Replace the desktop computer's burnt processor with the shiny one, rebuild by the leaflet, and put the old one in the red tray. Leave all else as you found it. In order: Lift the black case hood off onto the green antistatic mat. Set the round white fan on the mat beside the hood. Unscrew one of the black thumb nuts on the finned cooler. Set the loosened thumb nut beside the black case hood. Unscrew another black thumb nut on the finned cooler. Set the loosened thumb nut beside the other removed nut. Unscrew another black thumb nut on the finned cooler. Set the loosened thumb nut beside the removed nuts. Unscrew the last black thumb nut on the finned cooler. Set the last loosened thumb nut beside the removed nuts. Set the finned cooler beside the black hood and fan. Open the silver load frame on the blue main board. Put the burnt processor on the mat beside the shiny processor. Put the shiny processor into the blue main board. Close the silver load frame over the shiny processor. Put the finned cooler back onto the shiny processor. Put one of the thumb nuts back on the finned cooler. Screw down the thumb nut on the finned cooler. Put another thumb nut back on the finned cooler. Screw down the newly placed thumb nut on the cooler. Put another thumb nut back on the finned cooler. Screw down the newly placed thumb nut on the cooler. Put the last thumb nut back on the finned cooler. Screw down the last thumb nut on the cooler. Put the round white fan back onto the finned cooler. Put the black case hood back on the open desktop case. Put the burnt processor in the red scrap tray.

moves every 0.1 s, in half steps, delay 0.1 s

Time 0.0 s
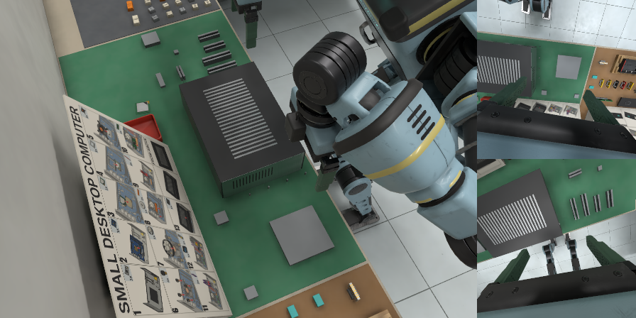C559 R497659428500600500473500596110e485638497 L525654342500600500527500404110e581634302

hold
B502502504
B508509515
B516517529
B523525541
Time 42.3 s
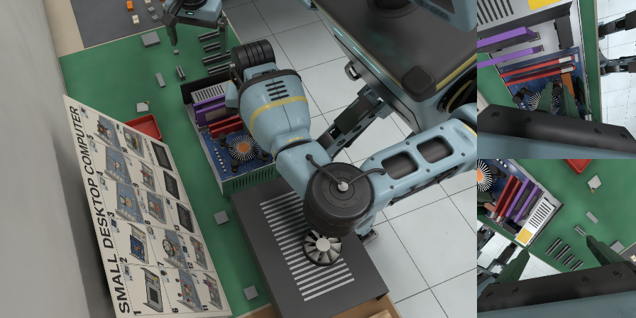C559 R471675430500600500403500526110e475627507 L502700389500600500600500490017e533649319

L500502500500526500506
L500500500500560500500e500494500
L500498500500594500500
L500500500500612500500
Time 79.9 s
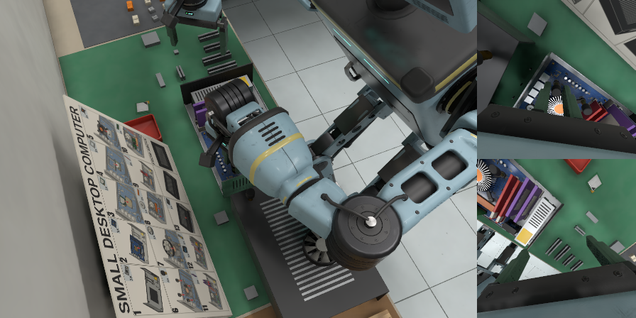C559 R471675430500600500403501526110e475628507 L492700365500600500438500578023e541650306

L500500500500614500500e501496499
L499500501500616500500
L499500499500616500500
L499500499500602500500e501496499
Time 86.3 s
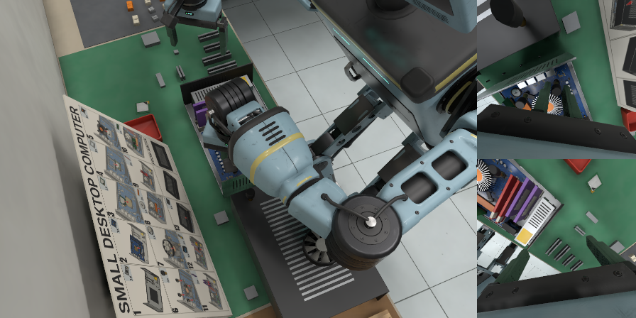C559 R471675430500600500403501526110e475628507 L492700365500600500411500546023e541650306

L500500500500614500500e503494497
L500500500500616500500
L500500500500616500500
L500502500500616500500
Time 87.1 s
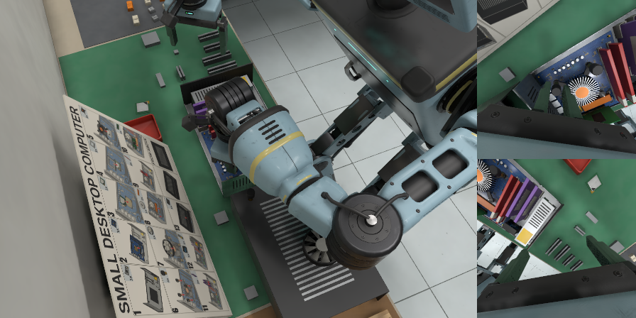C559 R471675430500600500403501526110e475628507 L492700365500600500549500587023e541649306

L500500500
hold
L500500500500496500491
L499500499500488500500
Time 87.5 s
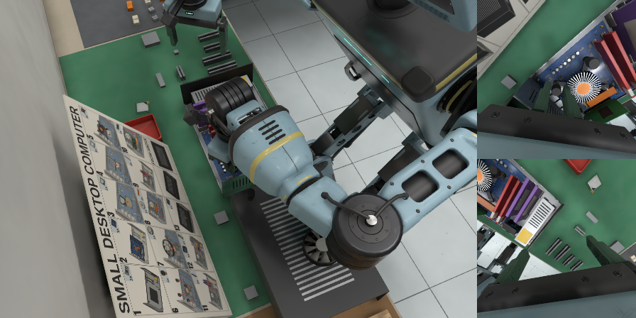C559 R471675430500600500403501526110e475628507 L492700365500600500552500586023e541649306

L499500499500470500500
L500500500500434500500
L500500500500400500500e501500499
L500500500500388500496
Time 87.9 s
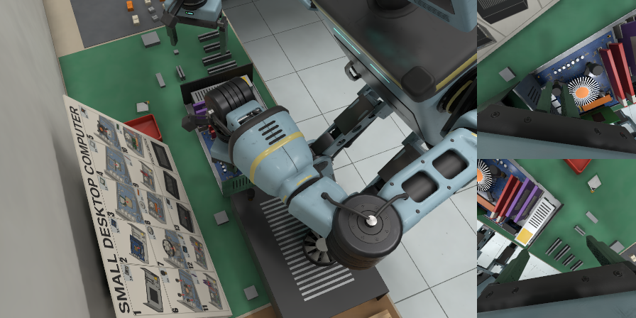C559 R471675430500600500403501526110e475628507 L492700365500600500519500598017e541649306

L500502500500386500500
L500502500500384500500e501500499
L500502500500386500500
L500502500500384500500
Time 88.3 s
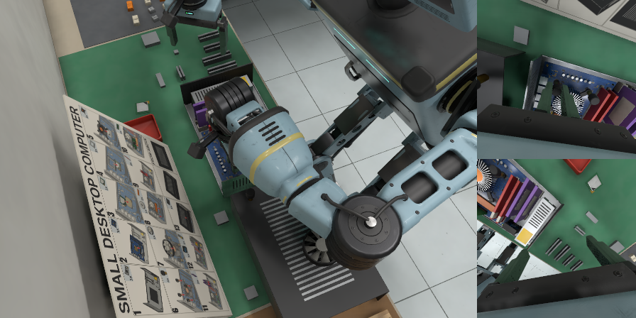C559 R471675430500600500403500526110e475627507 L492700365500600500439500579017e541650306

L500502500500384500500
L500502500500384500500e500502500
L500502500500382500500
L500502500500382500500
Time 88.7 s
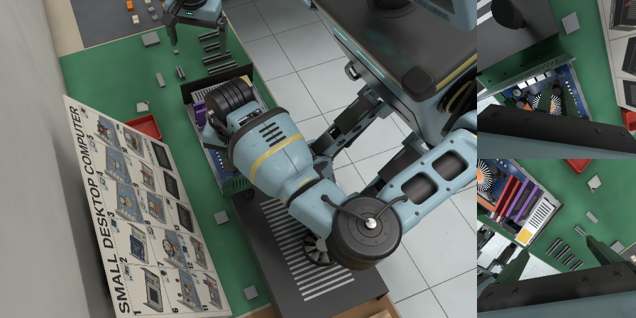C559 R471675430500600500403501526110e475627507 L492700365500600500400500505017e541650306

L500502500500384500500e500502500
L500502500500386500500
L500502500500386500500
L500502500500384500500
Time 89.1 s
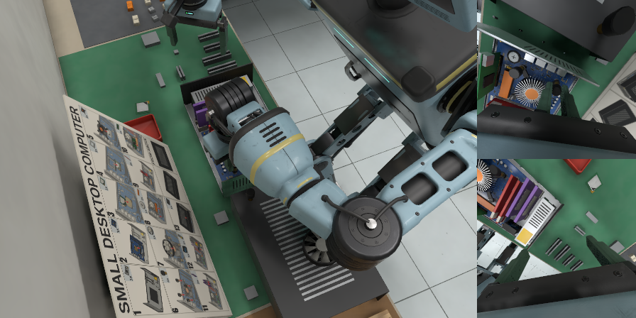C559 R471675430500600500403501526110e475628507 L492700365500600500431500427017e541651306

L500502500500386500500e499502501
L500502500500384500500
L500502500500382500500
L499502499500380500500e500502500
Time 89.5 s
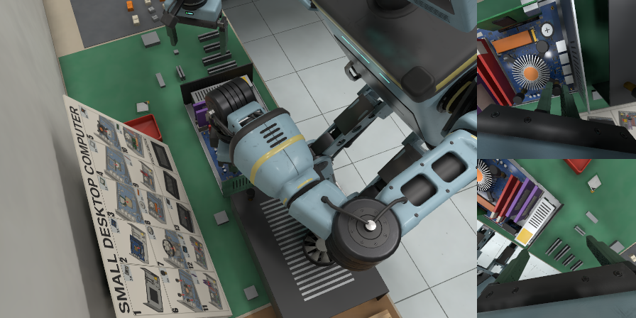C559 R471675430500600500403501526110e475628507 L492700365500600500510500401017e541653306

L499502499500380500500
L499502499500380500500
L499504499500378500500
L499504499500380500500e500504500
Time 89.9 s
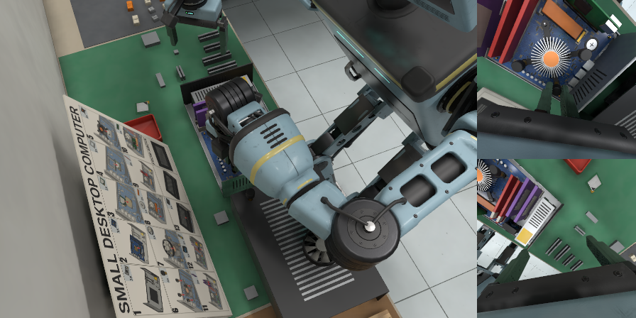C559 R471675430500600500403500526110e475628507 L492700365500600500584500445017e541654306

L499504499500380500500
L499502499500404500500
L499502499500452500500
hold
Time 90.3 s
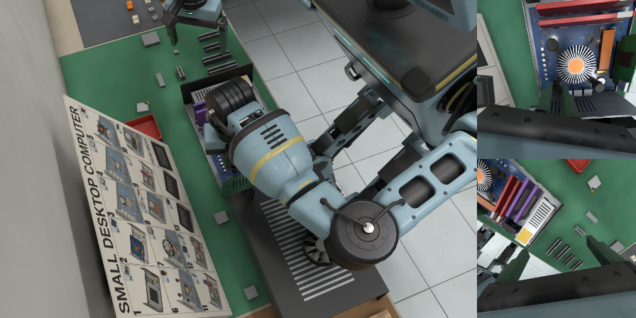C559 R471675430500600500403500526110e475628507 L492700365500600500599500517017e541654307

hold
L499502499500510500515
L499502499500526500506
L500502500500564500500
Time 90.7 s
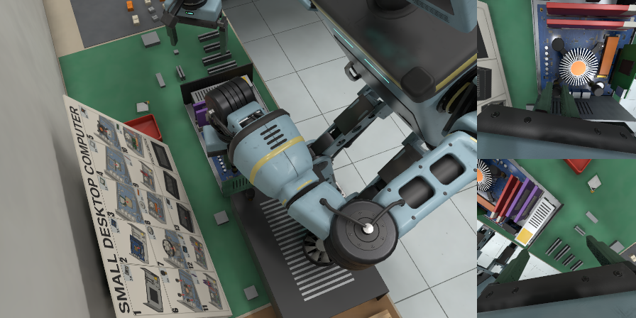C559 R471675430500600500403500526110e475628507 L492700365500600500599500514025e541655307

L501500501500600500500e500492500
L500500500500614500500
L499500499500616500500
L500502500500616500500e499494501
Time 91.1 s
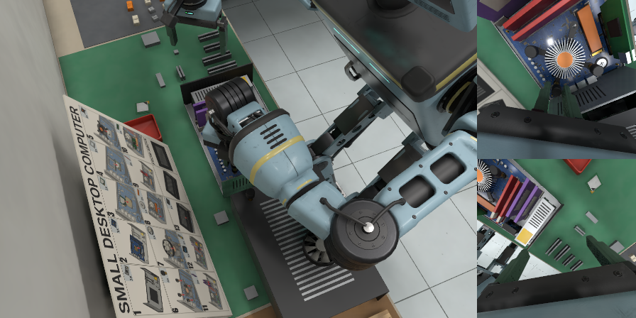C559 R471675430500600500403500526110e475627507 L492700365500600500584500446023e541654306

L500500500500620500500
L501498499500618500500
L501500499500616500500e500490497
L500500500500616500500
